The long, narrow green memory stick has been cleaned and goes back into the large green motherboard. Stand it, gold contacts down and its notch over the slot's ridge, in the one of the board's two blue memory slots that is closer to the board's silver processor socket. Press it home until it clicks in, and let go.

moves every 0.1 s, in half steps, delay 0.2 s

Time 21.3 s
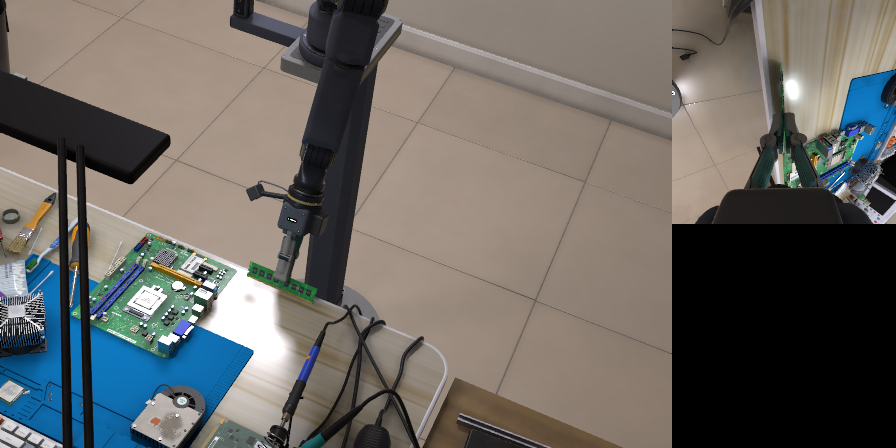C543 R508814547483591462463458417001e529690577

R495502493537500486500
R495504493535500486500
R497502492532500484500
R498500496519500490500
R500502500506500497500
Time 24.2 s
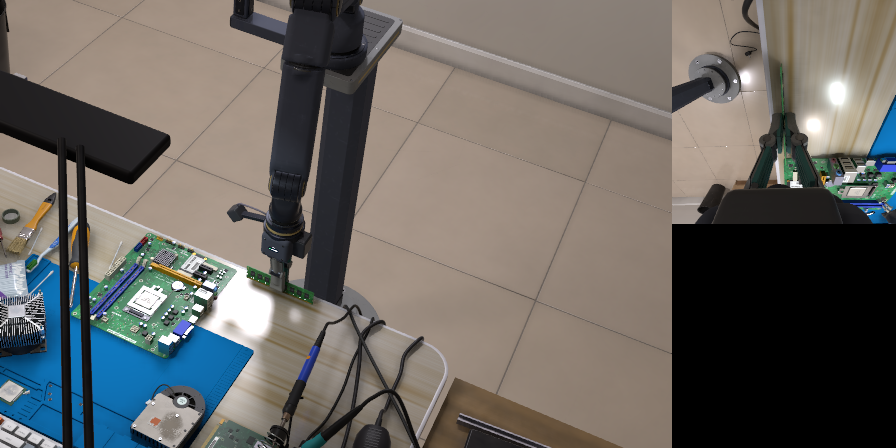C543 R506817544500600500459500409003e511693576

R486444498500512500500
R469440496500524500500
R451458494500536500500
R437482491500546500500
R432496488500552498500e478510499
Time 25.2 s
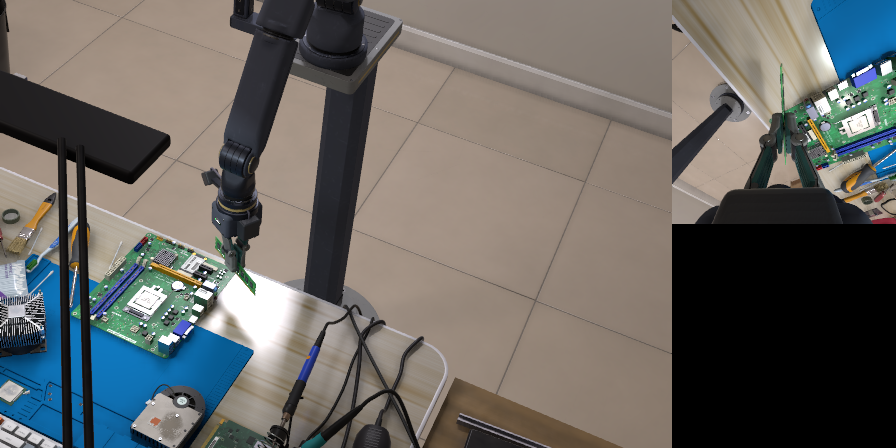C543 R484803541500600498416499446002e504686582

R430500490498552500500
R430500490498552500500
R432500490498552500500
R430500490498552500500
R428504488498550500500
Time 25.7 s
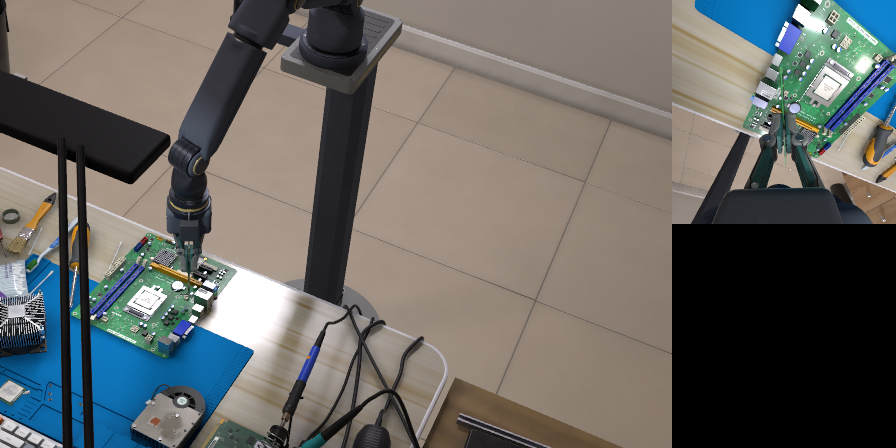C543 R465803538499600497400499493002e497692580

R426508489498548500500
R430516490498534500500
R441522491498520500500
R457522493498510500500
R471518495
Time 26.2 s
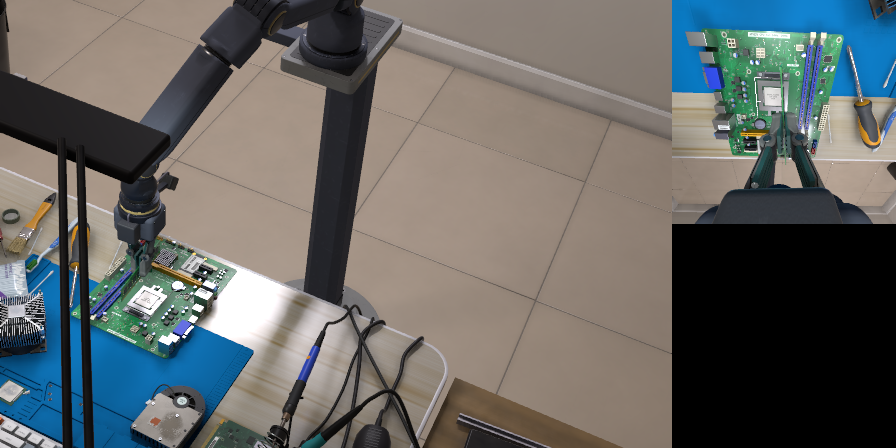C543 R446805535499600496407500537002e489703579

R486510498
hold
hold
hold
R498510500498502500500
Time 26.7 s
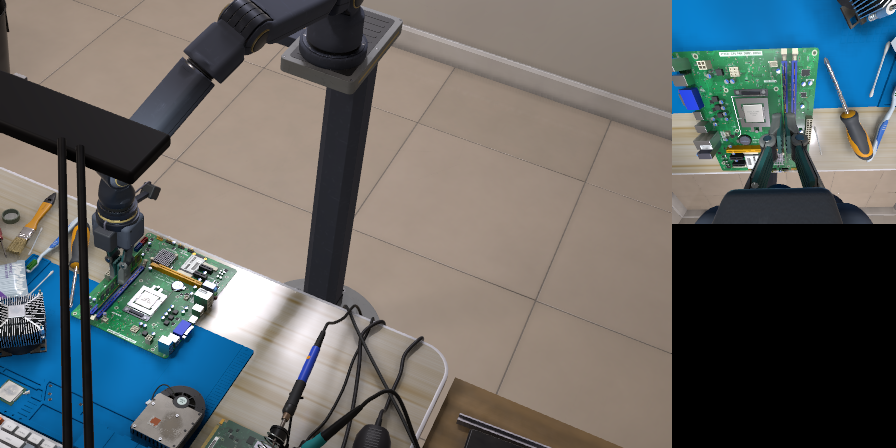C543 R439809534498600496409500541002e484710579

R498518502
R498518502498502500500
R498512502
hold
hold
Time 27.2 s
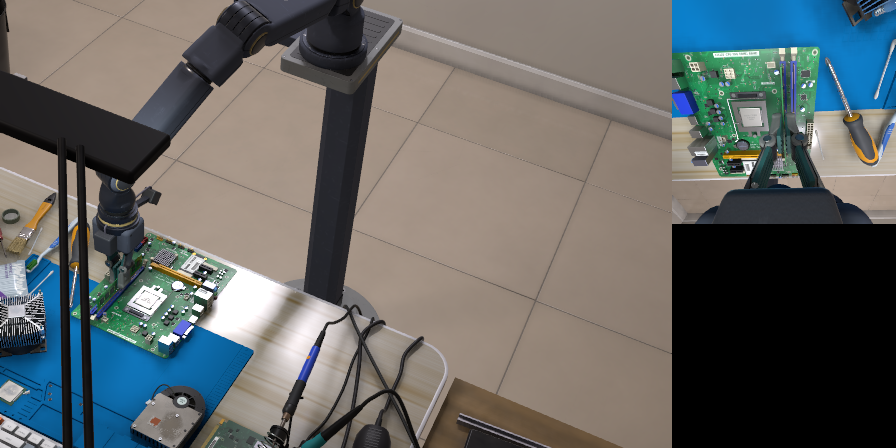C543 R438812534498600494409501542002e484712579

hold
R500500500500500502500
hold
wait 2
R500504500
R500508500
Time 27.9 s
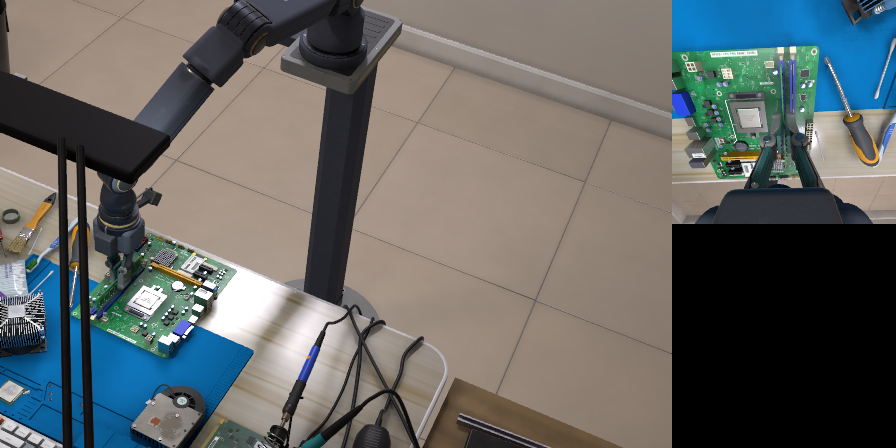C543 R438812535497600494409500542002e484712579

R500508500
hold
hold
R500500502500500498500
R500502502502500498500
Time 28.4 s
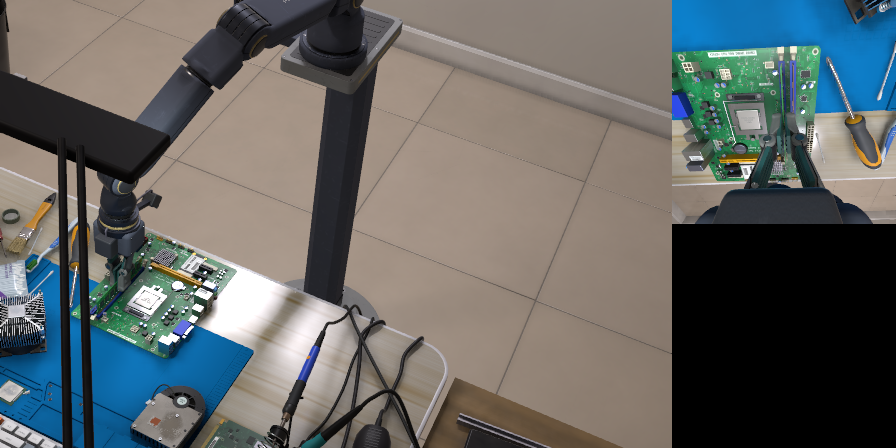C543 R438813535497600494409500542002e484713579

R500504500504500498500
R500508500506500497500
R500510500506500497500
hold
hold
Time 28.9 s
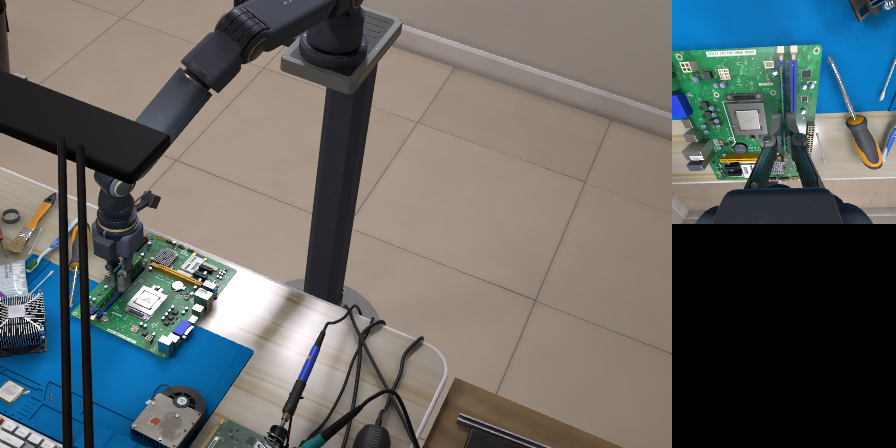C543 R438814535499600497409501542002e483715579

R500510500
R500516500
R500520500
R500524500
R500526500
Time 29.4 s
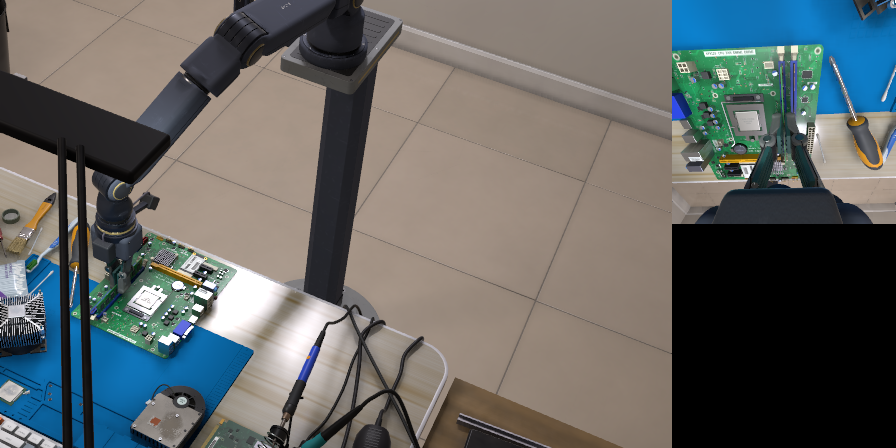C543 R438815534500600498409501542002e483717579

hold
hold
R500516500
R500506502
R500500502
R500496500
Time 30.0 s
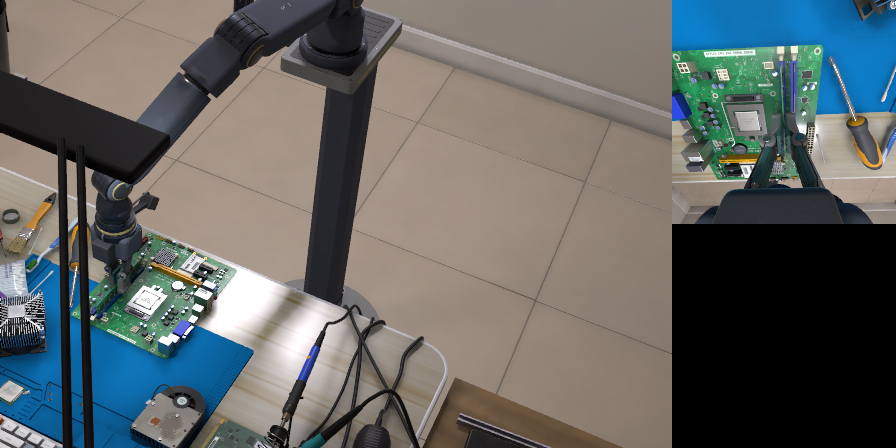C543 R438815534500600498409501542002e483717579

hold
R500496500
hold
hold
R500496500500500500516
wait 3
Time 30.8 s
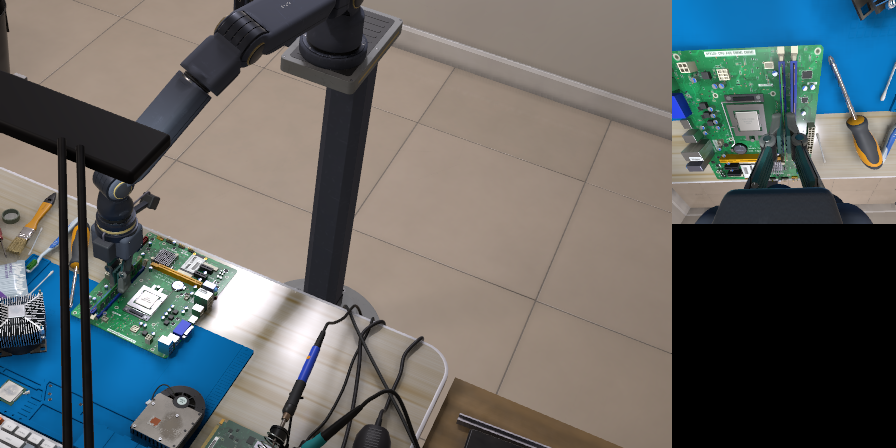C543 R438814535499600498409500542002e483716579

hold
hold
hold
hold
R500494500
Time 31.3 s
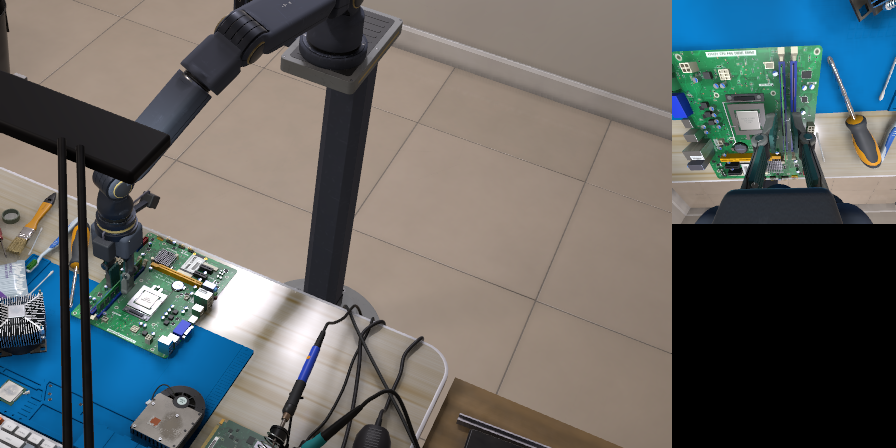C543 R438814534499600498409500542021e483716579

R500480500
R502460504e512470501
R505444509
R514438516
R521438528
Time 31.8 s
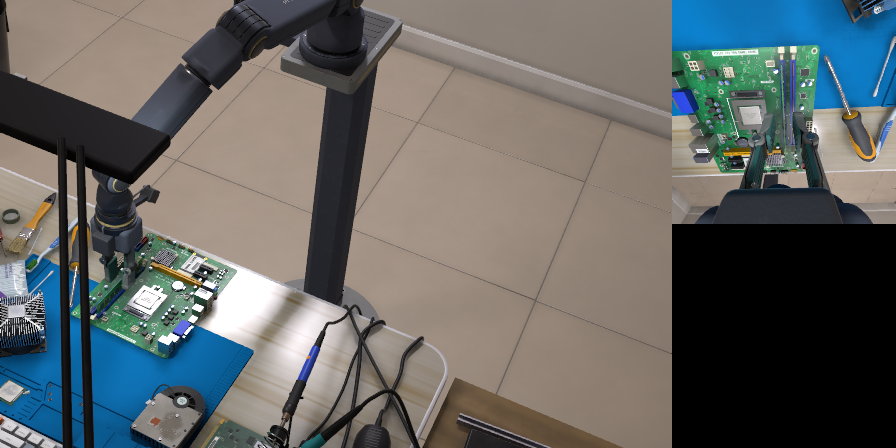C543 R438809535499600498409500542022e484712579

R524446533
R522460530
R515476520
R507490509
hold
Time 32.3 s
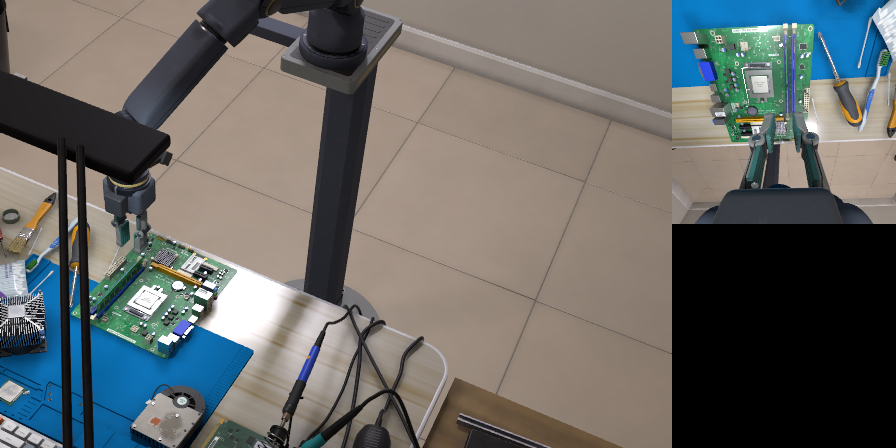C543 R443794542499600497409500542022e490694583

hold
hold
hold
hold
hold
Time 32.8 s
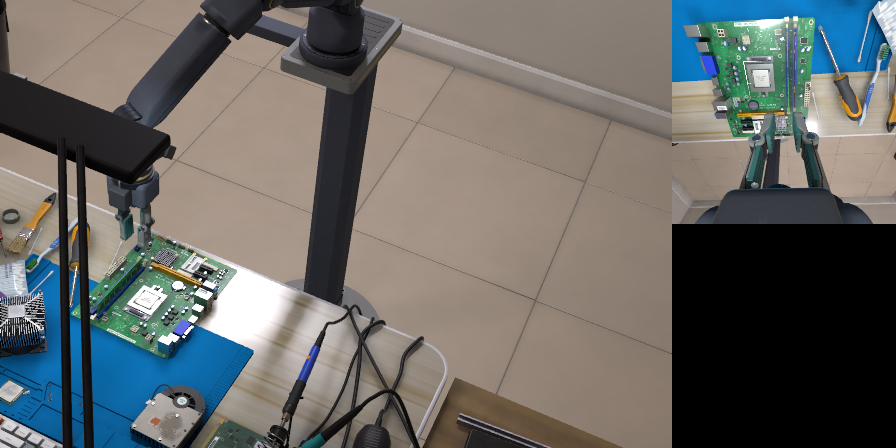C543 R444793543499600498409500542022e491692583

hold
hold
hold
hold
hold
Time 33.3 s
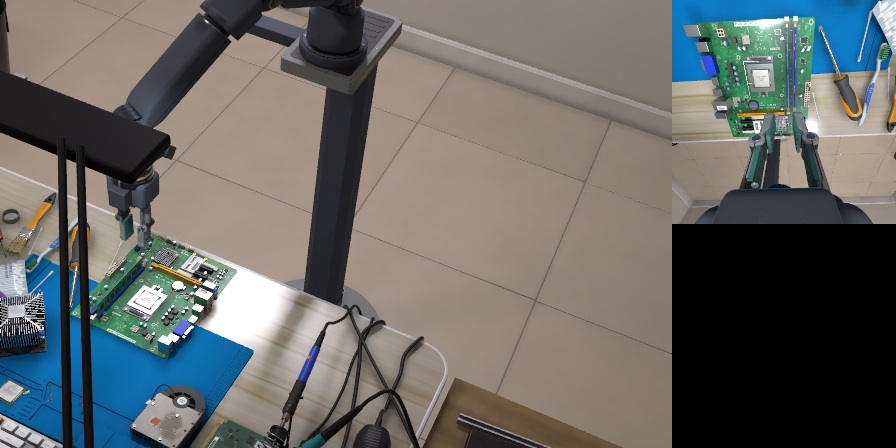C543 R444793543500600498409500542022e491692583

done
